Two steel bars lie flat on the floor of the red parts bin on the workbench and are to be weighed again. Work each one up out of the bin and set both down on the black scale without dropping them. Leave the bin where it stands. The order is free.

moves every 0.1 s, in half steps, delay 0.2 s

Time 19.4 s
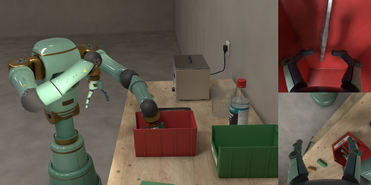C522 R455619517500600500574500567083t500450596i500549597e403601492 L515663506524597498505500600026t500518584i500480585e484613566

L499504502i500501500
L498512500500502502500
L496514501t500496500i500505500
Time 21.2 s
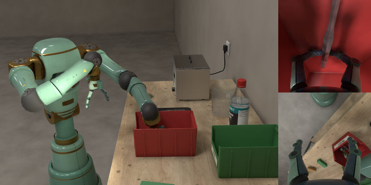C522 R455619517500600500574500567083t500450596i500549597e403601492 L515666506524597498506500600009t500512584i500493584e483613565

L497420503t500496498i500506497
L497398505e519448503
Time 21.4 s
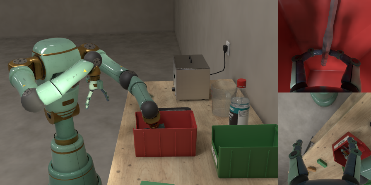C522 R455619517500600500574500567083t500450596i500549597e403601492 L515662505524597498506500600009t500511584i500492585e484611566

L497388503t500495497i500507496
L499390502i500508495
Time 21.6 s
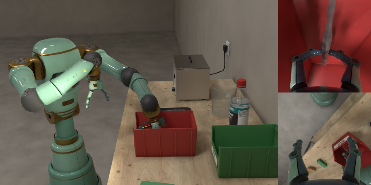C522 R455619517500600500574500567083t500450596i500549597e403601492 L515653505524597498506500600008t500511584i500492585e487606568

L497404503t500494497i500509495
L497428503t500493496i500510494
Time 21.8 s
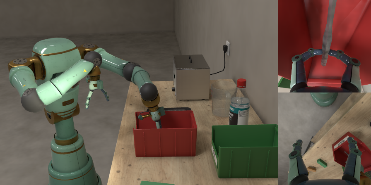C522 R455619517500600500574500567083t500450596i500549597e403601492 L515641506524597498506500600008t500511584i500492585e488600568

L497458503
L497482503
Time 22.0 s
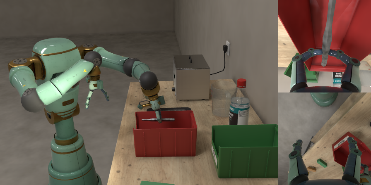C522 R455619517500600500574500567083t500450596i500549597e403601492 L515631506524597498506500600008t500511584i500492585e488597567

L497494503
hold
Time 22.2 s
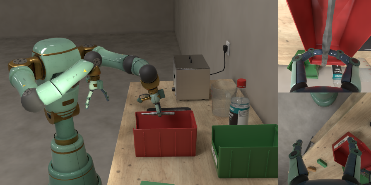C522 R455619517500600500574500567083t500450596i500549597e403601492 L515628506524597498506500600008t500511584i500492585e488596567

hold
L503500520
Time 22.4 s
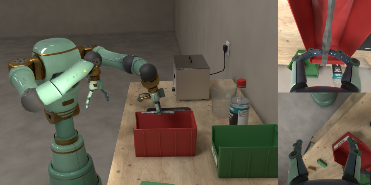C522 R455619517500600500574500567083t500450596i500549597e403601492 L515628506523597498506500600008t500511584i500492585e488596567

L510500539
L518502562
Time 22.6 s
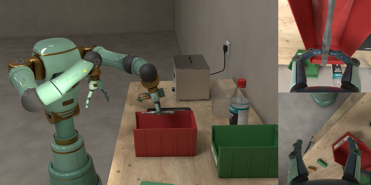C522 R455619517500600500574500567083t500450596i500549597e403601492 L515628507524597498506500600008t500511584i500492585e489596569

L524502578
L529502590
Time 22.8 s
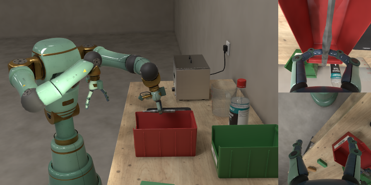C522 R455619517500600500574500567083t500450596i500549597e403601492 L517628513524597498506500600008t500511584i500492585e493597575

L531504595500500502500
L530506600
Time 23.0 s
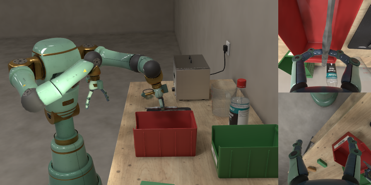C522 R455619517500600500574500567083t500450596i500549597e403601492 L521629522524597498506500600008t500511584i500492585e497599584

L530510600500498502500
L531518595e511502584
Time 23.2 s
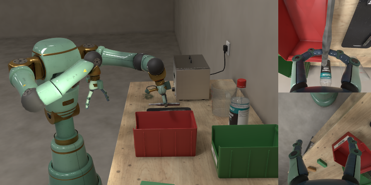C522 R455619517500600500574500567083t500450596i500549597e403601492 L524630533523597498506500600008t500511584i500492585e500600594

L530526592
L527538588
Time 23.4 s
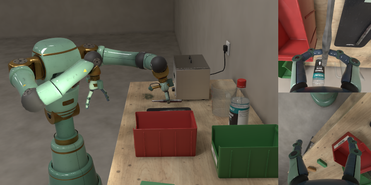C522 R455619517500600500574500567083t500450596i500549597e403601492 L528632543522597499505500600008t500511584i500492585e501601604

L525552580500500502500
L521568565
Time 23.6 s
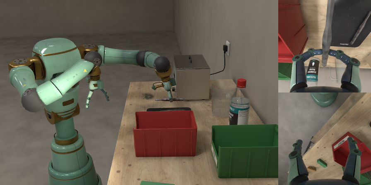C522 R455619517500600500574500567083t500450596i500549597e404601492 L531636553522597499505500600008t500511584i500492585e501602613

L515578550
L508578533
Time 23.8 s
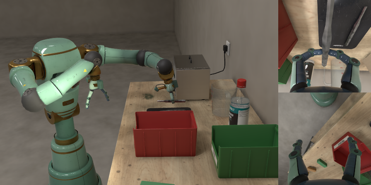C522 R455619518500600500574500567083t500450596i500549597e403601492 L534643560521598499505500600008t500511584i500492585e500604619

L503570518500498500500
L498554507
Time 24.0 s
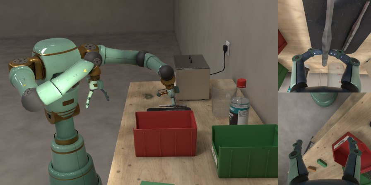C522 R455619517500600500574500567083t500450596i500549597e403601492 L535652564521598499505500600008t500511584i500492585e499606622

L496536501
L496524501
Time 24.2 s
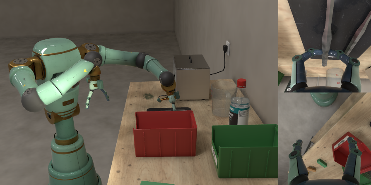C522 R455619517500600500574500567083t500450596i500549597e403601492 L535659565521598499504500600008t500511584i500492585e499608622

L496516501
L498506500
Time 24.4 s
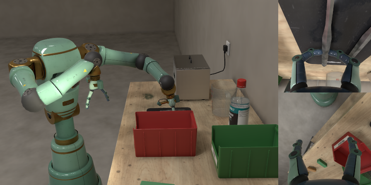C522 R455619517500600500574500567083t500450596i500549597e403601492 L535662565521598499504500600008t500511584i500492585e498609621

hold
hold
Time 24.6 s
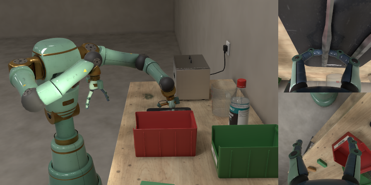C522 R455619517500600500574500567083t500450596i500549597e403601492 L535662565521598499504500600008t500511584i500492585e498610621

Lt500495497i500507496
Lt500498499i500503499
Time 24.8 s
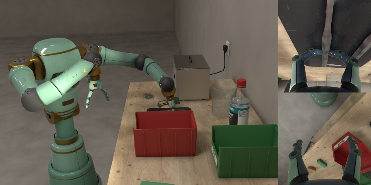C522 R455619517500600500574500567083t500450596i500549597e404601492 L535662565521598499504500600008t500511584i500492585e498610621

Lt500501500i500499500
L496500501t500503500i500497500
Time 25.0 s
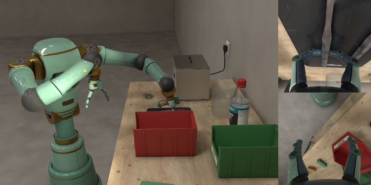C522 R455619517500600500574500567083t500450596i500549597e404601492 L535662565521598499504500600008t500511584i500492585e498610621

L496500501t500506500i500495500
Lt500511501i500488500
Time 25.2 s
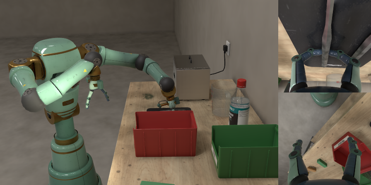C522 R455619517500600500574500567083t500450596i500549597e404601492 L535663565521598499504500600011t500512584i500491585e498610621

Lt500506500i500491500
hold
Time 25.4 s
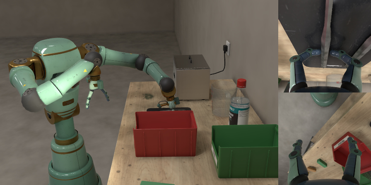C522 R455619517500600500574500567083t500450596i500549597e404601492 L535663565521598499504500600020t500518584i500487585e498610621

hold
hold
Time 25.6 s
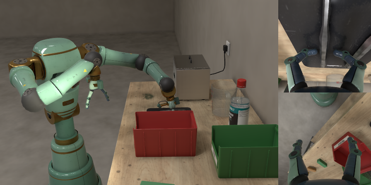C522 R455619517500600500574500567083t500450596i500549597e403601492 L535663565521598499504500600028t500520584i500481585e498610621

L498496500
L498484500
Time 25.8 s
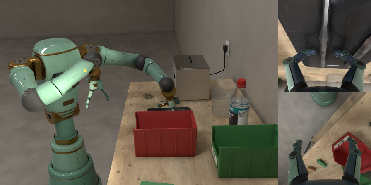C522 R455619517500600500574500567083t500450596i500549597e403601492 L535663565521598499504500600029t500520584i500481585e498610621

L496468499t500505500i500494500
L496448499t500512504i500483507
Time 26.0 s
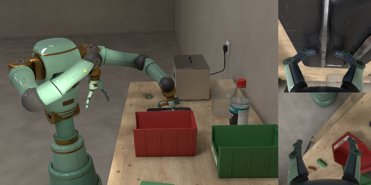C522 R455619517500600500574500567083t500450596i500549597e403601492 L535662565521598499504500600029t500520584i500481585e498609621

L496430501t500519511i500473512
L489416505t500522512i500476510
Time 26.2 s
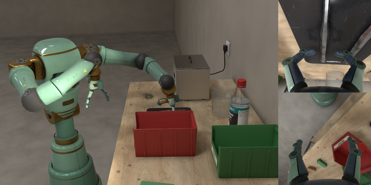C522 R455619517500600500574500567083t500450596i500549597e403601492 L535657565521598499504500600040t500525585i500475587e499608622

L479410507
L466418513t500510502
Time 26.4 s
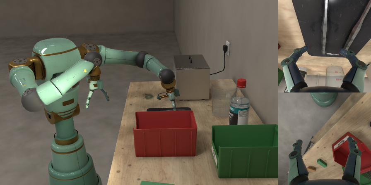C522 R455619517500600500574500567083t500450596i500549597e403601492 L535648565521598499504500600074t500540595i500455596e499605623

L455434520t500504499
L457454519t500502499e497478519
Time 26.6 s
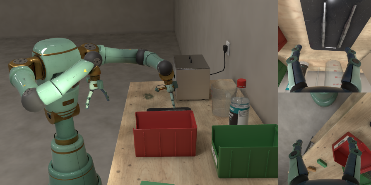C522 R455619517500600500574500567083t500450596i500549597e403601492 L532639566521598499504500600083t500548597i500450597e499602625

L466474513
L481488507
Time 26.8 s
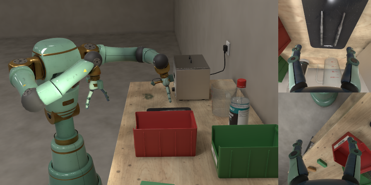C522 R455619517500600500574500567083t500450596i500549597e403601492 L527634568521598499504500600083t500549597i500451597e498600629

hold
L496498501
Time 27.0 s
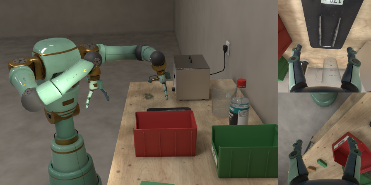C522 R455619517500600500574500567083t500450596i500549597e403601492 L525633569521598499504500600083t500550596i500451597e498599630

hold
hold
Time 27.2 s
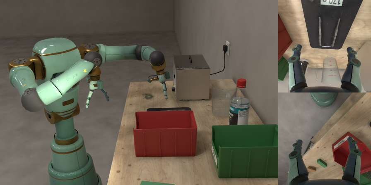C522 R455619517500600500574500567083t500450596i500549597e403601492 L525633569521598499504500600083t500550596i500451597e498599630

hold
hold
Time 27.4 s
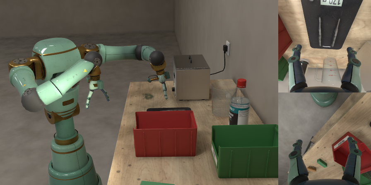C522 R455619517500600500574500567083t500450596i500549597e403601492 L525633569521598499504500600083t500550596i500451597e498599630

hold
hold
